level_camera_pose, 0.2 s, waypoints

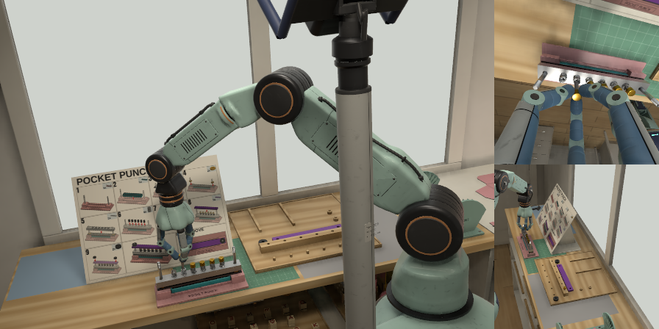R -220 672 1049, 2 100 -2, 100 -2 -8, 9, tips 0 -12 146, 11 6 146, -12 6 146. Base. Camera 787, -3 38 92, 100 7 0
R445668512502600498600498492009t500500500i500500500m500500500 B500500500

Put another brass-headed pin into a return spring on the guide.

R445670512502600499600498492000t500506498i492495496m509495496
